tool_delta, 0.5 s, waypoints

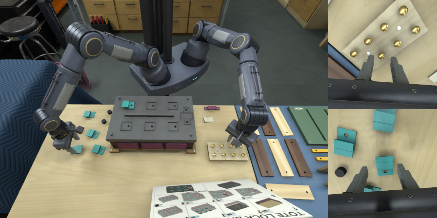R -424 717 319, 0 100 0, 8 0 -100, 58. L 315 709 322, 0 100 0, -69 0 72, 33. Base. Camera 770, -1 81 59, 100 1 0

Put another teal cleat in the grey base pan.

R494505535500500501500 L500500500 B500500500
